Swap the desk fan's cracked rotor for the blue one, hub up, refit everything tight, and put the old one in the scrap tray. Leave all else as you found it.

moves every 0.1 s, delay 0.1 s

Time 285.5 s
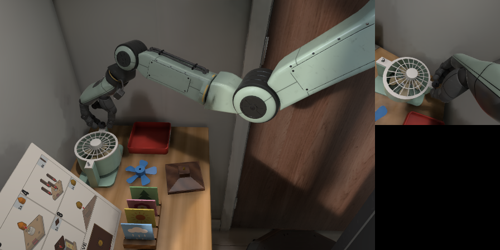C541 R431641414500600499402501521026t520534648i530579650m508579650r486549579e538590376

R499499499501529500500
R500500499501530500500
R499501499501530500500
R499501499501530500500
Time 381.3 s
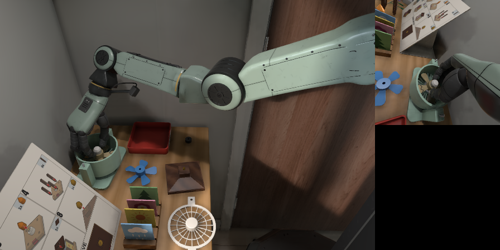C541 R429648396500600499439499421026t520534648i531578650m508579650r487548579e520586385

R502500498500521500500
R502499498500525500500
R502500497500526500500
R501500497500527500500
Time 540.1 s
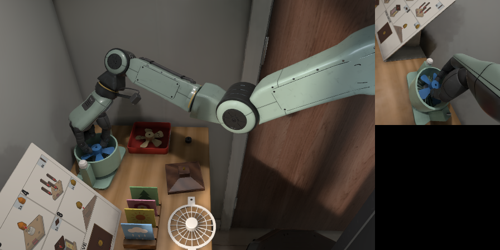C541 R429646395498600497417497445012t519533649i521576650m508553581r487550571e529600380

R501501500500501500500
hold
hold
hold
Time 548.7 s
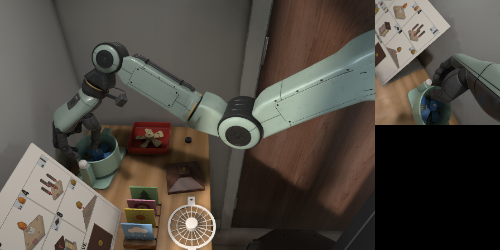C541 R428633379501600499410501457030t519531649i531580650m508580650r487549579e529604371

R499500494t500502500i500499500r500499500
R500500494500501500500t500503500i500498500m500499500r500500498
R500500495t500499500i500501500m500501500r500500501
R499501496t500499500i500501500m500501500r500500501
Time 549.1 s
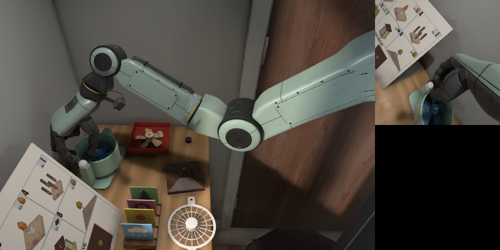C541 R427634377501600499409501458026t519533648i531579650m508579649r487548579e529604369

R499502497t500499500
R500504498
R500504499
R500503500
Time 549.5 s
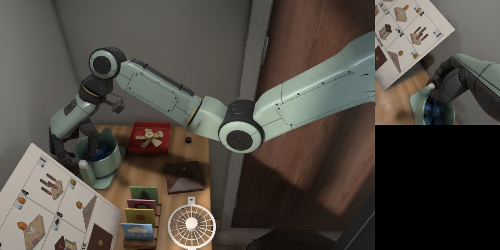C541 R427634375501600499409501458028t519533648i531579650m508580649r487548580e529605368

R500502500
R500502500
hold
hold
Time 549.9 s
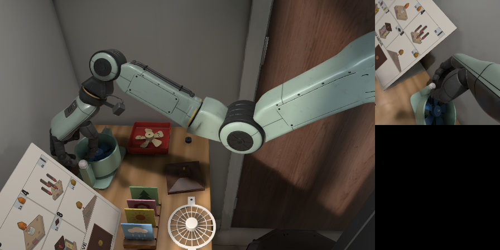C541 R427636375501600499409501458027t519533648i531579650m508580649r487548580e529605368

hold
R500501500
R500503501
R500505500
R500506500500501500500
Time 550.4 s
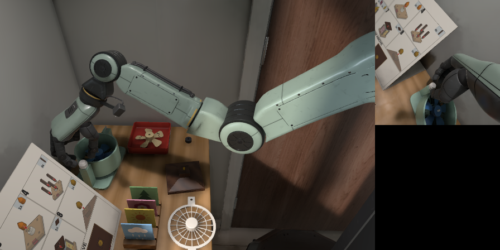C541 R427637375501600499409501458027t519533648i531579650m508580649r487548580e529605368

R500506499
R500506499
R500505500
R500505500
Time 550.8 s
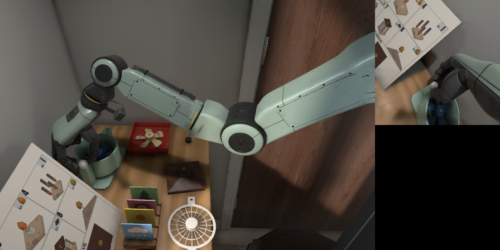C541 R427639375501600499409501459027t519533648i531579650m508580649r487548580e530606368

R500506501
R500506500
R500504499
R500502499
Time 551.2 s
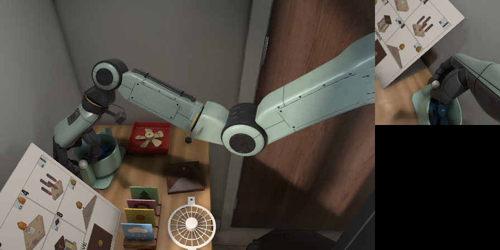C541 R427642375501600499409501459027t519533648i531579650m508580649r487548580e531606368

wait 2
R499501500t500503500i500498500m500498500
R499501501t500504500i500496500m500496500
Ri500496500m500496500
Rt500504500i500496500m500496500
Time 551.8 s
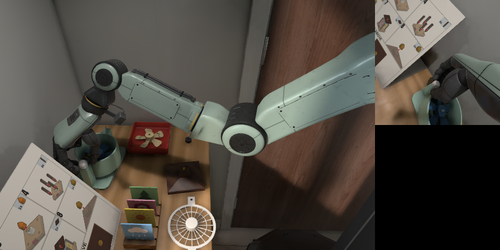C541 R427642375501600499409501459024t519534648i531578650m508578649r487548580e530606368

Rt500504500i500496500m500496500
Rt500504500i500496500m500496500
Rt500504500i500495500m500496500
Rt500503499i500499499m500499499
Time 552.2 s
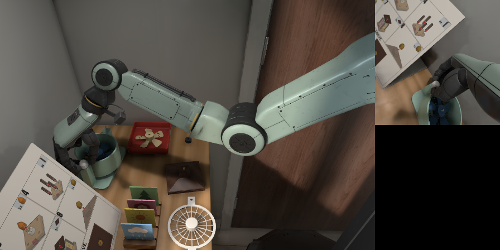C541 R427642375501600499409501459017t519537649i531573650m508573650r487548580e530606368

Rt500504499i499499499r500500497
Rr500500496
Rt500506499i499497500m500497500
Rr500500497
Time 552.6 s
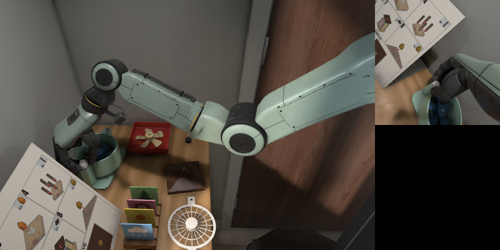C541 R427642375501600499409501459016t519538649i531573650m508573649r487548577e530606368

hold
Ri500497499r500501497
hold
hold
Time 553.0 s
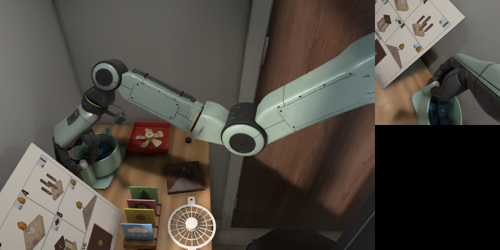C541 R427642375501600499409501459015t519538649i531572650m508573650r487549573e530606368

R500500500
R500499500
R499497500
R499496500
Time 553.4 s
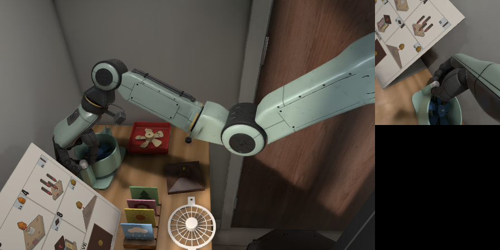C541 R427642375501600499409501459015t519538649i531572650m509573650r487549572e530606368

hold
hold
R500499500
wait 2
R500498500
R501495500
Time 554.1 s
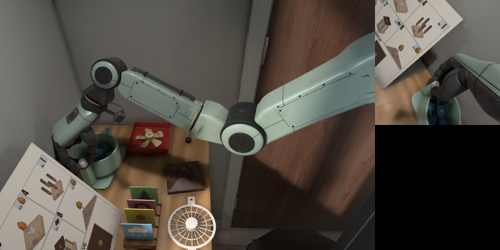C541 R426641375501600499409501459015t519538649i531572650m509573650r487549572e530606368

R501493501
R501492502
R501493506500498500500
R501496510500496500500
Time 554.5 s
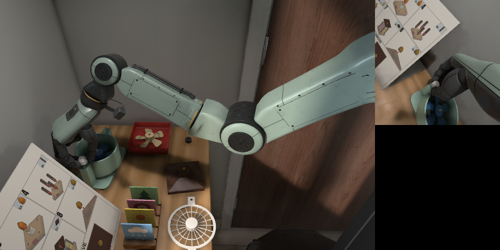C541 R427638376501600499409501459015t519538649i531572650m509573650r487549572e530605368

R502499513499495500500
R503500513499494500500
R503500513500493500500
R503499514500493500500
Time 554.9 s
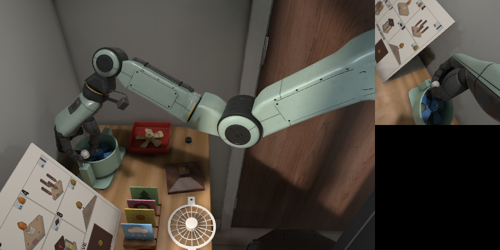C541 R428637381501600499412500452015t519538649i531572650m509573650r487549572e529603372

R503500515500492500500t502506498m499497498
R503501516500491500500
R503501516500492500500
R503502514500492500500
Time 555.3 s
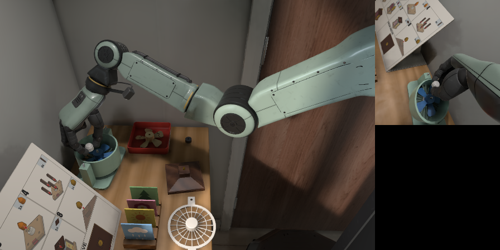C541 R429637388501600499419500441015t520538649i531573650m508572649r487549572e527599377

R502503513500493500500
R502506512500494500500t500505499m500498500
R501508509500495500500
R501510504500496500500
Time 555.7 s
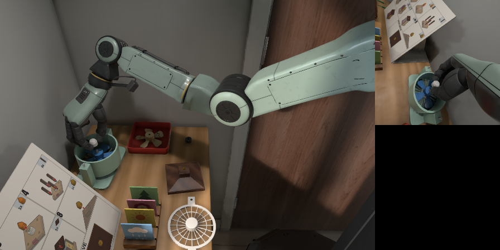C541 R430639394501600499426500433014t520539648i531573650m508572649r487549572e525595382

R501510501
R500509500
R499507500
R499505500
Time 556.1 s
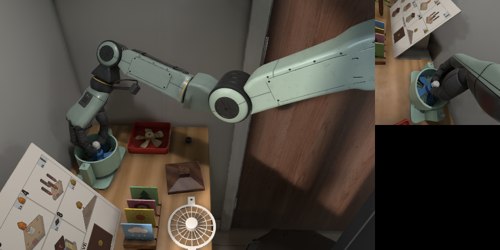C541 R430643395501600499429500430015t520538648i531573650m508572650r487549572e524594383

hold
hold
hold
R500501500
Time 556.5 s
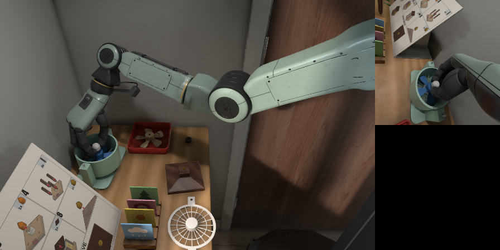C541 R430645395501600499428500430015t520538648i531573650m508572650r487549572e524594383

R500502499
R500502499
R500502500
hold
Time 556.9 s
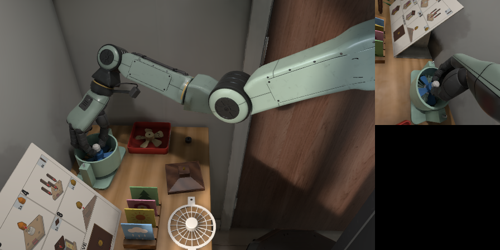C541 R430645395501600499428500430015t520538648i531573650m508572650r487549572e524594382

R500501500
R500501499
R500502499
R500502500
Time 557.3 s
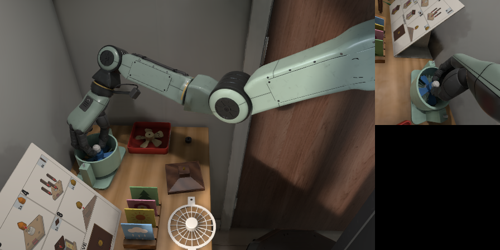C541 R430646395501600499428500430015t520538648i531573650m508572650r487549572e524594382

R500502500
hold
R500501500
R500501500t499505499
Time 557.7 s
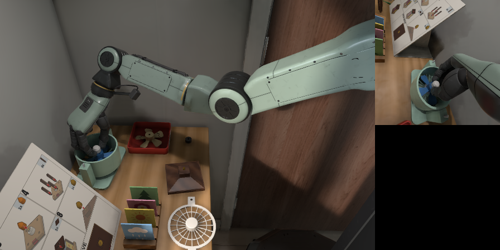C541 R430647395501600499428500430015t520538649i531573650m508572650r487549572e524594382

R500501500
R500501499
R501501499
R500499500
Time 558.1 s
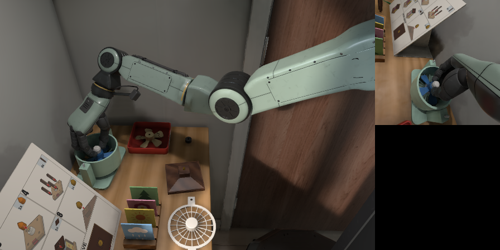C541 R430647395501600499428500430015t519538649i531572650m508572650r487549572e525594382

hold
hold
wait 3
R501500499
R501501500
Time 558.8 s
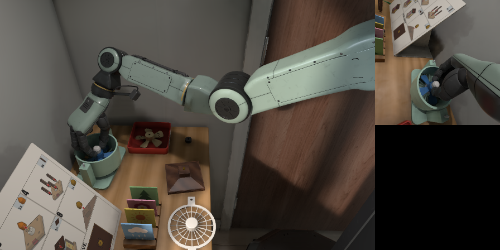C541 R430647395501600499428500430015t518538649i531572650m508572650r487549572e525594382

Rt501504499r500501500
hold
hold
R500501500500502500500
R500501500500506500500
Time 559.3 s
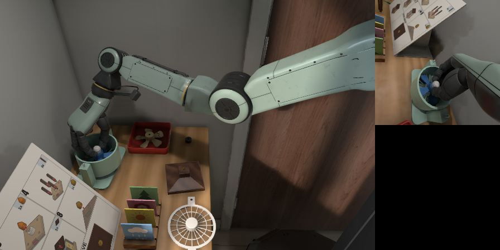C541 R430647395501600499428500430015t519538649i531572650m508572650r487550572e525594382

R501501499500510500500
R501501499500513500500
R500501500500515499500t502505499
R500500500500517499500
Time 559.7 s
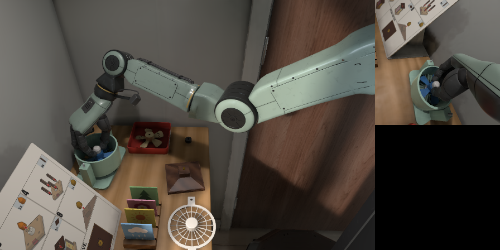C541 R430647394501600499418500443014t518538649i531572650m508572650r487550572e528599380

R500501500500519500500
R501501500500521500500
R501500500500522500500
R500501499500523500500
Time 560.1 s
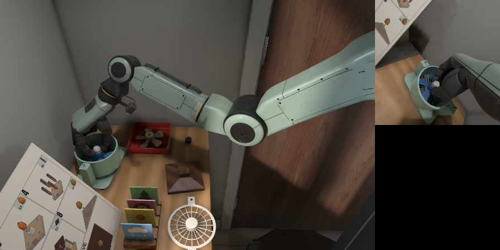C541 R430647394501600498404500471014t519539649i531572650m508572650r487550572e533606376

R500501499500523500500
R500501499501524500500
R500501500501525500500
R500501500500526500500
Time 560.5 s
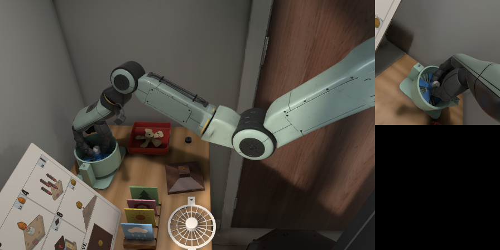C541 R430647394500600498400500507014t519539649i531572650m508572650r487550572e538612370

R500500499500526499500
R500500499500525499500
R500501500500525500500
R500501499500525500500
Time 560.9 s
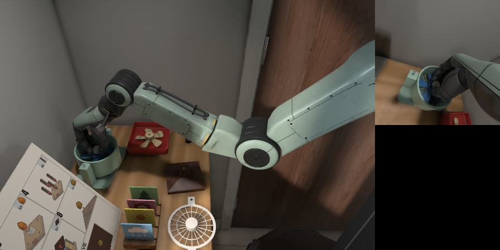C541 R430647393499600497411501545014t519539649i531572650m508572650r487550572e539614364

R500500499500525499500
R500501500500524499500
R500501500500523500500
R500500499500522500500
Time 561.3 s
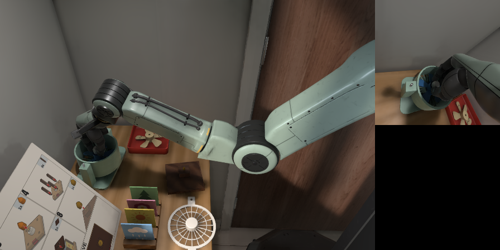C541 R429647393498600497434501575014t519538649i531572650m508572650r487550572e536612360

R500500499500521499500
R500501500500519499500
R500500500500518500500
R500500499500516500500
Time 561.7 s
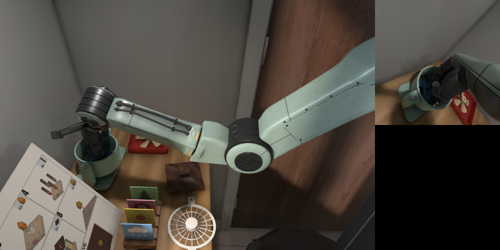C541 R429647393497600498460501592014t519538649i531572650m508572649r487550572e530608357

R499500499500514500500
R500500500500512500500
R500500500500508499500
hold
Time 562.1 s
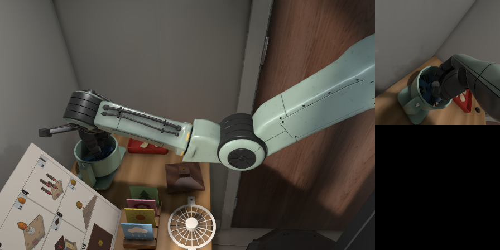C541 R429647393496600499480501598014t519538649i531572650m508572650r487550572e526604355

hold
Rt501504499m500499499
Rt500501500i500499500m500499500
Rt500499500i500501500m500501500
R500500500
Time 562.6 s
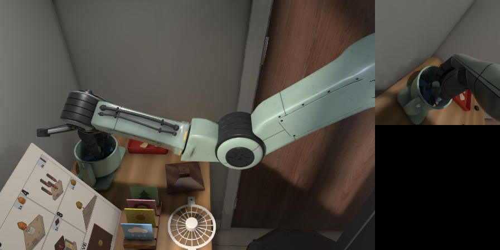C541 R429647393497600499481501598014t519538649i531572650m508572649r487550572e525603355

Rt500499500i500501500m500501500
Rt500499500i500501500m500502500
Rt500497500i500504500m500504500
Rt500497500m500505500
